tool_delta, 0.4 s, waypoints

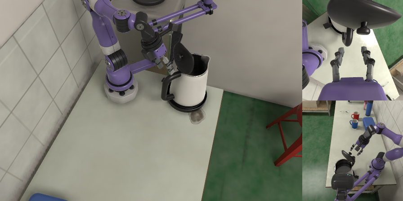R 48 663 564, 38 92 -6, 62 -30 -72, 47. Camera 924, 0 84 54, 100 0 0

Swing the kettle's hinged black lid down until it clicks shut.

R536515475490504480453
